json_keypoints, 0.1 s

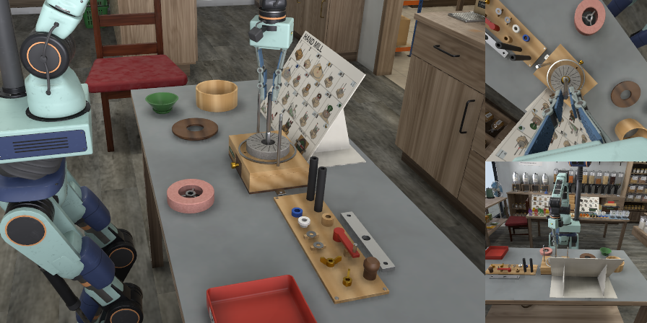R 543 -69 1031, 1 1 -100, -87 49 -1, 16. Base. Camera 146 -1240 1521, 24 84 -49, 97 -26 2
{"arm": {"points": [541.2, -70.5, 1150.9, 558.6, -78.0, 1031.0, 527.0, -60.1, 1030.8]}, "base": [0.0, 0.0, 0.000]}

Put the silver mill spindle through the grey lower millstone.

{"arm": {"points": [541.3, -70.6, 1151.1, 564.0, -81.0, 1031.2, 521.8, -57.1, 1031.0]}, "base": [-0.1, 0.1, 0.000]}
